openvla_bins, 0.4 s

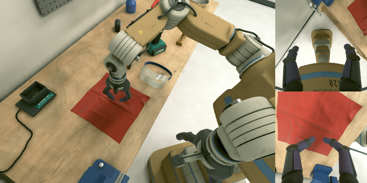R -84 33 725, -8 56 83, 98 20 -3, 20, tips 0 -24 144, 0 13 142. L 135 182 415, -8 56 82, -27 -81 53, 126, tips 0 75 146, 0 -74 147. Camera 709, 9 -56 -82

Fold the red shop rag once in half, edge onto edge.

131 165 107 131 109 100 84 128 123 130 128 143 133 128 128 128 128 128 128 255 128 128 128 128 128 128
